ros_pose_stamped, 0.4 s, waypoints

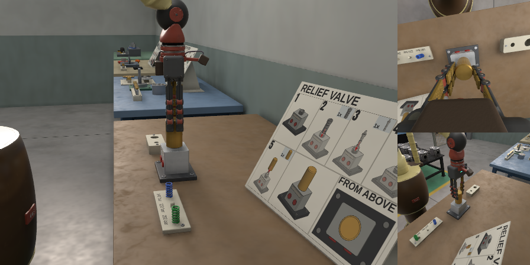R 552 150 998, 0 1 -100, -5 100 1, 44. Camera 554 -854 1250, 6 96 -27, 100 -6 0
pose: {position: {x: 0.5523, y: 0.1497, z: 0.9980}, orientation: {x: -0.023, y: 1.000, z: 0.006, w: 0.000}}
gripper: {position: 0.0439}

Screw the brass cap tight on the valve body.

pose: {position: {x: 0.5518, y: 0.1499, z: 0.9981}, orientation: {x: 0.008, y: 1.000, z: 0.005, w: 0.000}}
gripper: {position: 0.0380}
